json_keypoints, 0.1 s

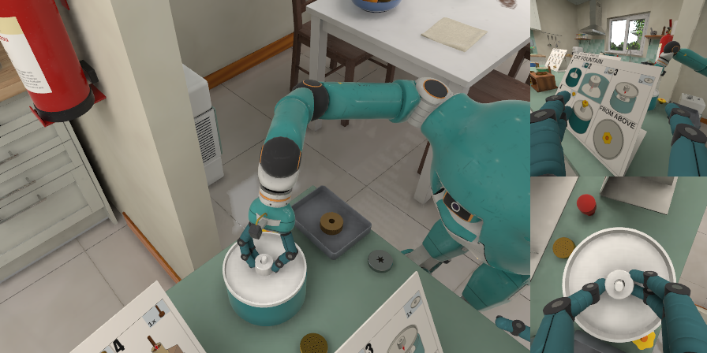R 646 1 975, 27 23 -93, 69 -72 2, 28, tips 0 -23 145, 12 22 146, -12 22 146. L 422 377 1079, 80 -59 -7, -59 -81 5, 126, tips 0 75 145, 12 -74 147, -12 -74 147. Base. Camera 799 454 1743, -23 -64 -73, -92 39 -5
{"right": {"points": [613.2, -27.2, 1086.7, 629.2, 18.1, 974.2, 662.3, -16.6, 975.1], "thumb": [0.0, -23.1, 144.5], "index": [11.5, 21.8, 146.0], "middle": [-11.5, 22.2, 145.8]}, "left": {"points": [325.1, 447.5, 1087.4, 378.5, 317.6, 1082.3, 464.6, 435.5, 1075.7], "thumb": [0.0, 75.2, 145.4], "index": [11.5, -74.1, 146.5], "middle": [-11.5, -74.1, 146.5]}, "base": [0.0, 0.0, 0.000]}

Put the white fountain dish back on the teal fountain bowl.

{"right": {"points": [612.8, -27.2, 1084.0, 628.3, 18.8, 971.4, 662.4, -17.0, 972.4], "thumb": [0.0, -24.9, 144.6], "index": [11.5, 23.5, 146.1], "middle": [-11.5, 24.0, 145.9]}, "left": {"points": [325.0, 447.6, 1087.3, 378.4, 317.7, 1082.3, 464.5, 435.6, 1075.7]}, "base": [0.0, -0.1, 0.000]}
